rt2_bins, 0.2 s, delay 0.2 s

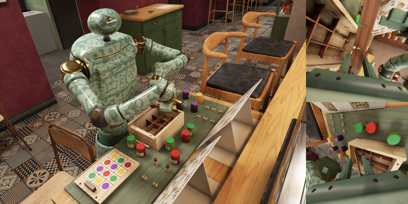R 525 -24 218, -20 54 -82, 22 -79 -57, 30. L 401 -23 190, 28 -75 -60, 23 -55 80, 35. Base. Camera 1014 -724 813, -55 63 -55, 78 62 -7

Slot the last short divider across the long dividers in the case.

0 128 128 128 128 128 128 185 128 128 128 128 128 128 255 128 128 128
